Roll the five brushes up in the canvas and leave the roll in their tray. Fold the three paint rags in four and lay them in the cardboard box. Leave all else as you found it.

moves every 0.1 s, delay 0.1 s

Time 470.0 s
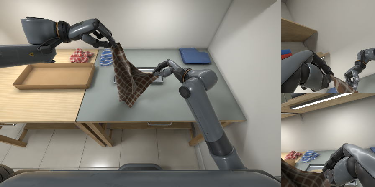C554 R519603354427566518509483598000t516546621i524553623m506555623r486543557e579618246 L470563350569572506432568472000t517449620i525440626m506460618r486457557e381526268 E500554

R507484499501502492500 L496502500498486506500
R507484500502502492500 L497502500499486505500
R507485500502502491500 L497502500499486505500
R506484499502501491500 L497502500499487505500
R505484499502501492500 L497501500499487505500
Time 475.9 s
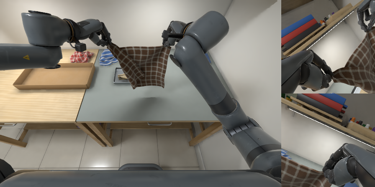C554 R528572364477590536508464593000t516547621i524553623m506555624r486543557e585600282 L462569363521590537454543422000t517448620i525441626m506460618r486457557e382517263 E500554

R500500508 L499500508502508497500
L498500503502511495500
L497500500502512493500
R500500499 L496500499503513492500
R501500500501501500500 L496501500503513493500
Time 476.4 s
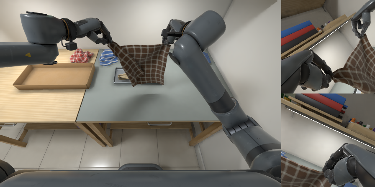C554 R528572367477590538508463593000t516547621i524553623m506555624r486543557e585599282 L462570367535587535445549433000t517448620i525441626m506460618r486457557e381520265 E500554

R501500501 L496501501503513493500
L498500501503513492500
L498500501503512492500
R500499500501500500500 L498500501503512493500
L497500501503513493500
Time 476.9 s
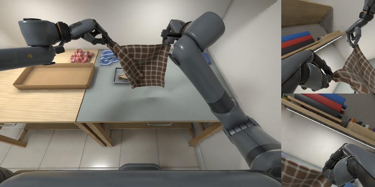C554 R528572367477589539508462592000t516547621i524553623m506555624r486543557e585600282 L461570367554579529438560450000t517448620i525441626m506460618r486457557e379528267 E500554

L498501501502513492500
L498501501502512492500
L498501501503512493500
R500500500501500500500 L498501501503513493500
L498501502503513493500
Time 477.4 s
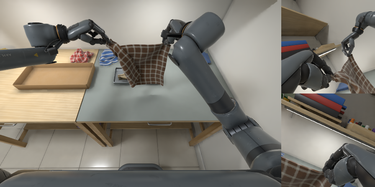C554 R528572368477589540508461592000t516547621i524553623m506555624r486543557e585600282 L460570368569570519437571468000t517448620i525441626m506460618r486457557e381532273 E500554

L498501502502513493500
R501500501 L499501501502513493500
R501500501501501500500 L499501501503513493500
R500500500 L499501501503512493500
R499500500 L498500502503512493500
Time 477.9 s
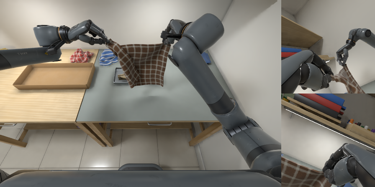C554 R528572368478588541509460591000t516547621i524553623m506555624r486543557e585600282 L460571368580559504442580486000t517448620i525441626m506460618r486457557e386538283 E500554

L498500502502513493500
L499501502502513493500
R501499501501500500500 L500501502503513493500
L500500502503513492500
L500500502502513493500
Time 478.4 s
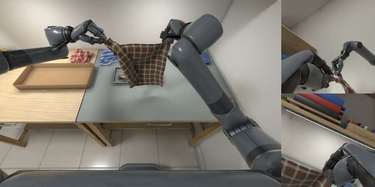C554 R528572368478588542509459591000t516547621i524553623m506555624r486543557e585600281 L460571369587548487452587503000t517448620i525441626m506460618r486457557e395546294 E500554

L499501502502512494500
L500501501502507496500
L500500500
R500500499 L499499499500501500500
hold
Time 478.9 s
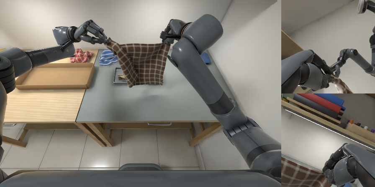C554 R528572368478588542509459591000t516547621i524553623m506555624r486543557e585600281 L460571370588542477459591512000t517448620i525441626m506460618r486457557e405553301 E500554

hold
hold
hold
hold
hold
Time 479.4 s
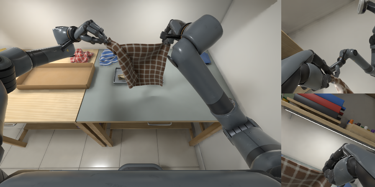C554 R528572368478588542509459591000t516547621i524553623m506555624r486543557e585600281 L460571370587542476459591512000t517448620i525441626m506460618r486457557e405553302 E500554

hold
hold
hold
hold
hold
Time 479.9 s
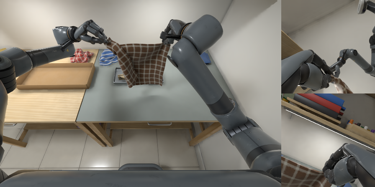C554 R528572368478588542509459591000t516547621i524553623m506555624r486543557e585600281 L460571370587542476459591512000t517448620i525441626m506460618r486457557e405553302 E500554

hold
hold
hold
R500500499 L500499499502501505500
R500501498 L500499498504501511500
R501501497 L501498497505501513500
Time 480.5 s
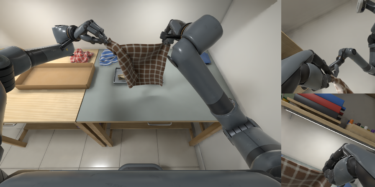C554 R528572368478588542509459591000t516547621i524553623m506555624r486543557e585600281 L460571369585547476455588514000t517448620i525441626m506460618r486457557e405552302 E500554

R501501496 L501499497505501514500
R500501497 L501499497505502514500
R500501498 L500499498505502514500
R501501498 L500500498505502514500t505477486
R501501497 L500500497505502514500
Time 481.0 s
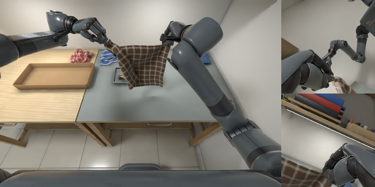C554 R527573367477588542509459591000t516547621i524553623m506555624r486543557e585601280 L460571368570569480435573523000t517447619i525441626m506460618r486457557e404544301 E500554

R501501497 L501499496505502514500
R501501497 L500499497505501514500
R500501498 L500499497505501514500i498525489
R500501498 L501499498505502514500
R501501498 L501500497505502514500
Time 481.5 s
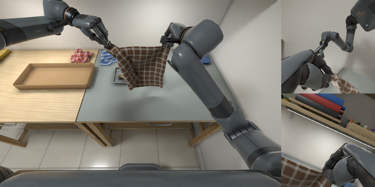C554 R527573366477588542509459591000t516547621i524553623m506555624r486543557e586602279 L460571367550585485420552530000t517447619i525440626m506459618r486457557e403535299 E500554

R501501498 L501500497505502514500
R501501497 L501500497505502514500
L501500497506501514500
R501501498 L501500497506501514500e503481496
R500501498 L501500497505502514500
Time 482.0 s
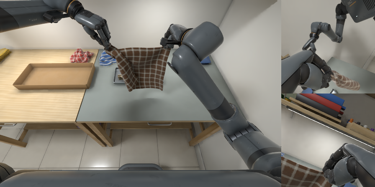C554 R528574365477588542509459591000t516547621i524553623m506555624r486543557e586602278 L461572366527596493411527536000t517447619i525440626m506459618r486457557e403527298 E500554

R500501497 L501501497505502514500
R501501498 L501501497505502514500
R501501498 L501501497505501515500
R501501497 L501502496505501515500
L501502496505502514500
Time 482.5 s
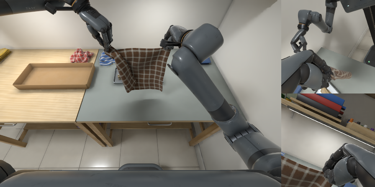C554 R527575363477588542509459591000t516547621i524553623m506555624r486543557e586603277 L461572364501600501408501540000t517446619i525440626m506459618r486457557e406519297 E500554

R501501498 L501502496505502514500
R501502498 L501502497505502514500
R501502498 L501501497505501513500
L500501498503501509500
hold
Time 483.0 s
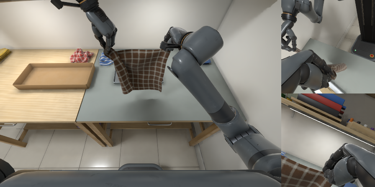C554 R527575362477588542509459591000t516547621i524553623m506555624r486543557e586603276 L462572363479597510412476541000t517446619i525440626m506459618r486457557e410512296 E500554

hold
hold
hold
R500495500501501500500 L500506500497496498500
R497491500502501500500 L501512502494492496500
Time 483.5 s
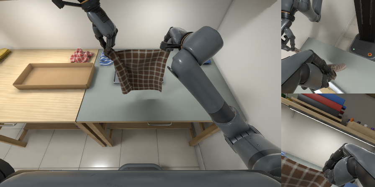C554 R527575362477588542509459591000t516547621i524553623m506555624r486543557e586603276 L462572363478597510412476541000t517446619i525440626m506459618r486457557e411511296 E500554

R495490501 L501516503493490495500
R495491502501500500500 L501517504494490495500
R495491502501500500500 L502516504494490494500
R495490501502501500500e499494509 L503515502493490494500
R495490501 L502515502493491494500
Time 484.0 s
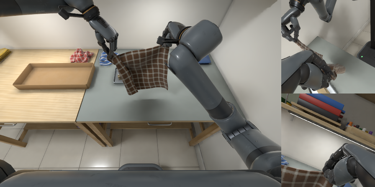C554 R525570363478587544510457590000t516547621i524553623m506555624r486543557e584602280 L463581364487599495404489527000t517446619i525440626m506459618r486457557e410517298 E500554

R494490501502500500500 L502516503494491494500e499511504
R494490501 L503516503494490494500
R495490501501500500500 L503516503494490494500
R495492502 L506515503493490494500
R495493502501501500500 L509513502493490494500
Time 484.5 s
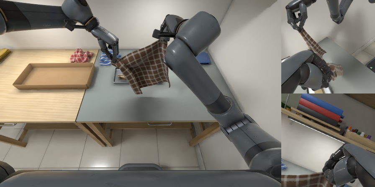C554 R522565364478586547510454588000t516547621i524553623m506555624r486543557e583599284 L465589365500598482401502510000t517447619i525440626m506459618r486457557e409524301 E500554

R496494502 L511512502493490494500
R496493501501500500500 L511512502493489494500
R496493500 L511512501494489493500
R496494500501500500500 L510513500494489493500
R495494501 L511513501493490494500
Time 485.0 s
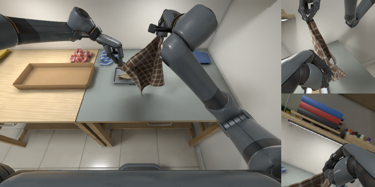C554 R519562365478585548511453588000t516547621i524553623m506555624r486543557e580597288 L471596366516594471401514490000t517447619i525440626m506459618r486457557e408531302 E500554

R495494501 L512513501493490494500
R496494501501500500500 L512513502493489493500
R496494501 L511513502493489493500
R496493500 L511512502494490494500
R496493500 L510513501494490494500
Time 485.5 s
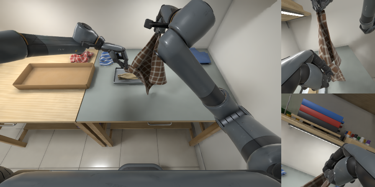C554 R517559366478584549511452587000t516547621i524553623m506555624r486543557e579595290 L477603367533587463408522469000t517447619i525440626m506459618r486457557e407538303 E500554

R496493501501501500500 L511514500493489493500
R496493501 L510513500493489493500t505479487i498523491
L505509501494490494500t503488492i498519492m500499500r500501502
R499498500 L500505500494491495500t501502500i499512496m500492504r500502506
R500498499 L497503500495492495500t500519504i500500498m500485505r500501507
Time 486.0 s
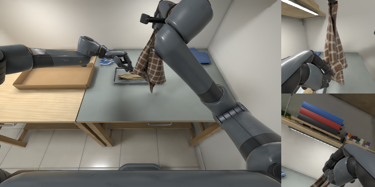C554 R515556366479584550511451587000t516547621i524553623m506555624r486543557e577593293 L482609367550577461418527449000t517447619i525441626m506459618r487458558e405545302 E500554

L497503500495492495500t500516505i500503498m500485507r500501506
L497503500495492495500t501524505i500498498m500480507r500501505
L496503499494492495500t499531504i501495498m500477506
L492504499493490494500t500530500i501487498m500475502
R500500500 L488503498493489493500t499514500i502483499m500477501
